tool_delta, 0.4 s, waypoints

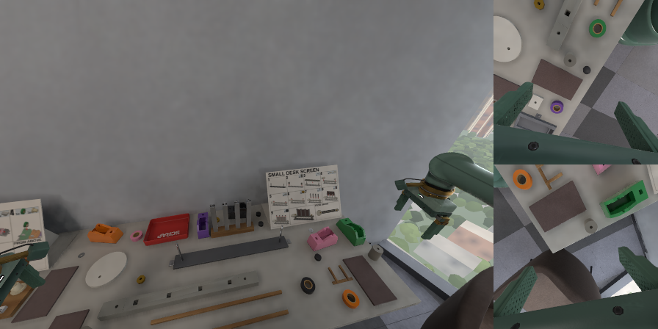R 560 448 384, 0 100 -1, 7 1 100, 110. L -484 450 143, 0 100 -1, 44 -1 -90, 110. Base. Head -11 31. Camera 741, 0 51 86, 100 0 0

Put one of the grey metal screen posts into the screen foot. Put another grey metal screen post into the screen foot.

R500500539500500500500 L500500539 B500500500
